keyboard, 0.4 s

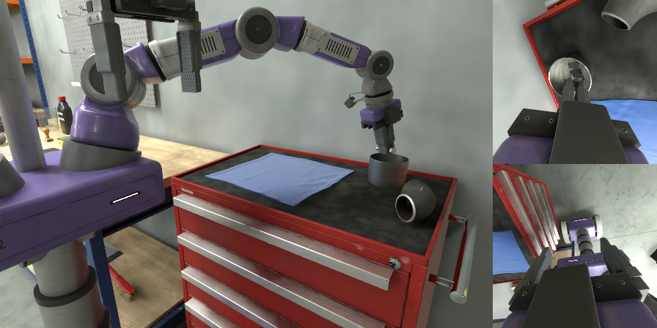R -106 22 368, 0 100 0, -62 0 -78, 94. L 371 225 783, 28 96 5, -88 27 -40, 8. Camera 328, -1 32 95, 100 2 0

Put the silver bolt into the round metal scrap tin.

L> d13 f45 w10 q1 l1 x8
